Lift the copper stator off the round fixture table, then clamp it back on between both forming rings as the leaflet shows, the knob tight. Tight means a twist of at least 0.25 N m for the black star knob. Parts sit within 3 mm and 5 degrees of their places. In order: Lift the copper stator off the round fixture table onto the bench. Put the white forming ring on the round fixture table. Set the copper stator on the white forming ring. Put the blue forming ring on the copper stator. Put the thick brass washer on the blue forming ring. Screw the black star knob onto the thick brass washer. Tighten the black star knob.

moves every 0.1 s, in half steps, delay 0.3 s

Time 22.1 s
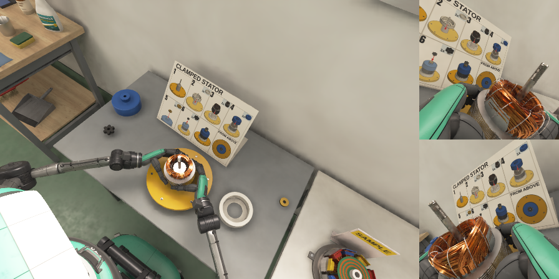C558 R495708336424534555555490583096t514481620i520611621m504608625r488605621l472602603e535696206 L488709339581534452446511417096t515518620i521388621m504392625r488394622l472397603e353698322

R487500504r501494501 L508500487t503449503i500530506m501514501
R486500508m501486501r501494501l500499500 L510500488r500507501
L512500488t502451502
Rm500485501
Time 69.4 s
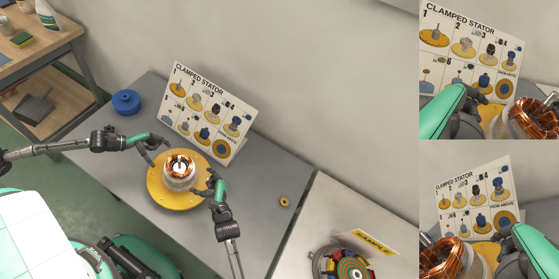C558 R514698325434552554561497579053t515502625i515597625m506544574r490540566l479539560e544676196 L471698352576551459451504413057t515505625i515409626m506456575r490460566l479461560e340677327

R600522483491532496500t501522497i501483499m500500497r500501498l500500498 L437506578499474506500t501482499i502518498m500500497r500500498l500500498
R601522481491532496500t500501500i500497500m499500500r500501500l501500500 L437506580499474506500t500498500i500501500m500501500r500500499l500500499
R599524481489532496500t501509499i501486498m500500499r500500499l500500499 L437504580499474504500t500492500i500505500m500501500
R598522483489532496500t499489501i499505500m500500502r500500501l500500501 L437506578499472506500t499504500i499491501m500500501r500500501l500500501
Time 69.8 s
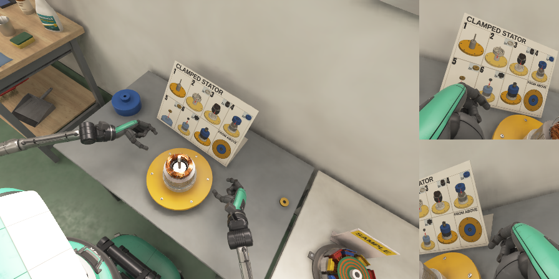C558 R535702322448557563577500564034t515513625i515582625m506544574r490540566l479539560e544672190 L459699368580553473467502406040t515492624i515418625m506456575r490460566l479461560e334669324

R600522483491532496500t500493500 L439504579499472506500
R600522483491532496500m500500501 L439506579499474506500
R598524483489532496500e502512514 L439504581499474504500
R598524483489532496500 L437506580499474506500
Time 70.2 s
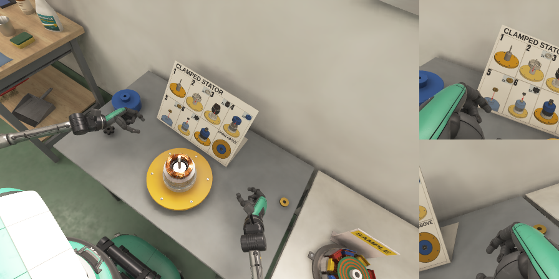C558 R557708318465563569590502544020t515522624i516572625m506544573r490540565l479539559e543671189 L445701386582556488486500401029t515484624i515424625m506457574r490460565l478461559e331664323

R598522485491530494500 L437506578499472506500
R594520486491528494500 L439504579501472506500e509510508
R586518487491526496500 L439504579501474504500
R569516490492522497500 L442504575499476504500
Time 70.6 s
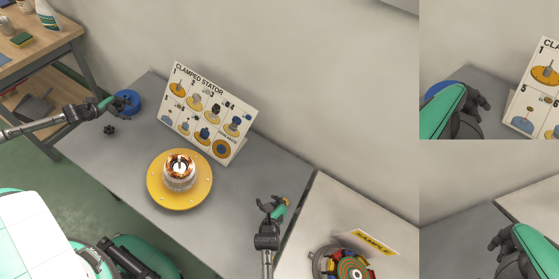C558 R580713314483569570598503522032t515514624i515579625m506544574r490540566l479539559e543674192 L432702404580559503505499400034t515487624i515419626m506456574r490460566l478461560e330663323

R548512492496516497500 L447506568499478504500
R525504496498510498500 L458504554499482504500
L471504538499486504500
R500498500 L484500520
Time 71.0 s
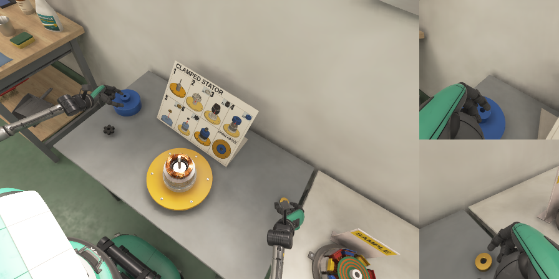C558 R598717311497574568600501503032t515514624i515579625m506544574r490540566l479539559e543679198 L419704421576562518524499403035t515487624i515419626m506456574r490460566l478461560e333666324

L495500507
hold
hold
L506506501
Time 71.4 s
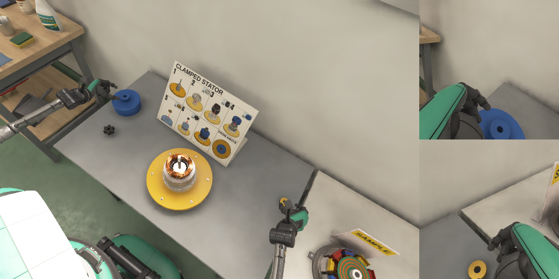C558 R602718310501574567600500499032t515514624i515579625m506544574r490540566l479539559e543680199 L412705430573564525533499406035t515487624i515419626m506456574r490460566l478461560e335669326

L511514504500498500500
L519526507
L523532508
L521536508
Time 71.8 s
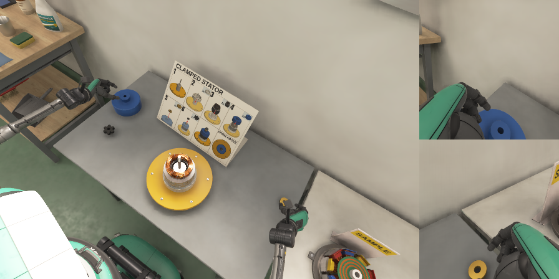C558 R602718310501574567600500499032t515514624i515579625m506544574r490540566l479539559e543680199 L413705431573564525533500406035t515487624i515419626m506456574r490460566l478461560e336670326

L515532507
L509526504
L508518501t500496500i500503500
L504512501t500494500i500505500
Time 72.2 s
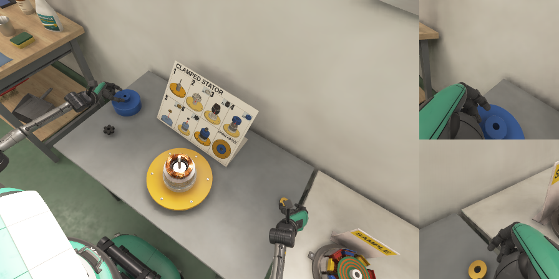C558 R602718310501574567600500499032t515514624i515579625m506544574r490540566l479539559e543680199 L417711432572564526534500406035t515487624i515419626m506456574r490460566l478461560e340676328

L502506500
Lt500496500i500506500
Lt500496500i500506500
Li500506500
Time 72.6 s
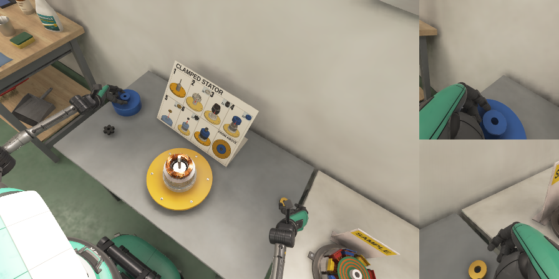C558 R602718310501574567600500499032t515514624i515579625m506544574r490540566l479539559e543680199 L419716433572564526534500406031t515485624i515421626m506456574r490460566l478461560e343679328

Lt501500500i500501500
Lt501494499i501508498r500500499l501500499
Lt501486497i502516496m500500497r500500497l501500497
Lt501480495i502521494
Li502520495m500500497r500500497
Lt501480496i502520495m500500497r500500497l501500498
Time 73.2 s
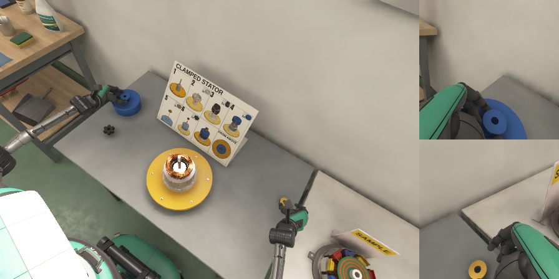C558 R602718310501574567600500499032t515514624i515579625m506544574r490540566l479539559e543680199 L419716433572564526534500406024t515480624i515427626m506456574r490460566l479461559e343679328

Lm500500497l501499498
Lm500500497r500500497l501499498
Lm500500497r500500497l500500498
L500496500
L500486500i503521495m500500497r500499497l500500498
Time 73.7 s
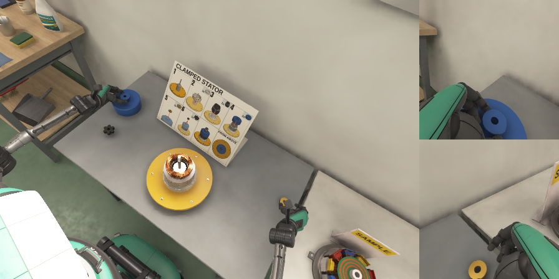C558 R602718310501574567600500499032t515514624i515579625m506544574r490540566l479539559e543680199 L419716433572564526534500406022t515479624i515428625m506456569r490460561l479460555e343679328

L500474498
L505456493m500500497l500499498
L513446486502504498500
L525442472502508500500t505480495m500499498r500499499l500499499
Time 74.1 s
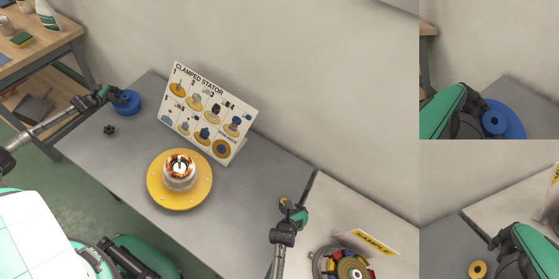C558 R602718310501574567600500499032t515514624i515579625m506544574r490540566l479539559e543680199 L419716433572565525534499406022t514479624i515428625m506456566r490460559l479460553e343679328

L538444460500510500500
L552444446500514500500e490478500
L561440440500518500500r499499499l500499500e491478503
L564436436500518500500e499484506
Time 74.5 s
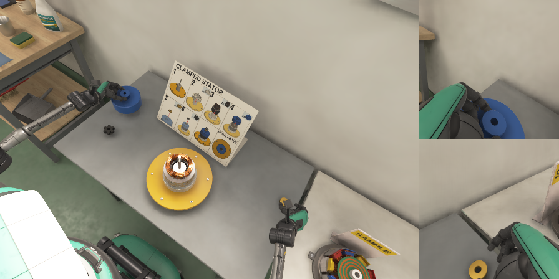C558 R602718310501574567600500499032t515514624i515579625m506544574r490540566l479539559e543680199 L422706430573564524531500405022t512479624i515428625m506456563r490459557l478459551e341676328

L564436434500518500500e503490507
L564434434500518498500e508492510
L564438434500518498500e514498513
L564436434500518500500e520502516
